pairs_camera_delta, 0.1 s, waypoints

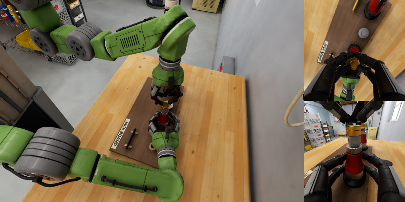R 46 66 616, -1 -66 75, 100 0 2, 26, tips 19 -21 146, 18 21 146, -18 29 146, -18 -29 145. L 46 -11 548, -2 61 79, 99 -10 11, 0, tips 19 6 146, 18 -7 146, -18 -16 145, -18 15 146. Base. Camera 589, 2 -61 -79

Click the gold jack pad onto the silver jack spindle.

R: position x=+1 y=-1 z=+0 rotation rx=+0.1 ry=+0.3 rz=+0.7 grip=-15 thumb thumb_x=+0 thumb_y=+13 thumb_z=-5 index index_x=-1 index_y=-18 index_z=-7 middle middle_x=-1 middle_y=-17 middle_z=-4 ring ring_x=-1 ring_y=+19 ring_z=-5 | L: position x=+1 y=+0 z=+1 rotation rx=+0.1 ry=+0.2 rz=+0.0 grip=+6 thumb thumb_x=+0 thumb_y=+5 thumb_z=+0 index index_x=+0 index_y=-4 index_z=+0 middle middle_x=+0 middle_y=+9 middle_z=+0 ring ring_x=+0 ring_y=-10 ring_z=+0 | base forward=+0 left=+0 turn_left=+0.0
